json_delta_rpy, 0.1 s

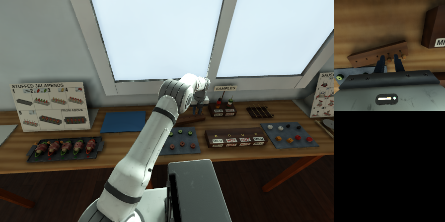R -347 -580 890, 0 0 -100, -100 3 0, 26. Base. Head -96 45. Camera -85 69 1573, -7 -70 -71, -99 10 0

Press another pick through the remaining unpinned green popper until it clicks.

{"arm": {"grip": 0.00}}
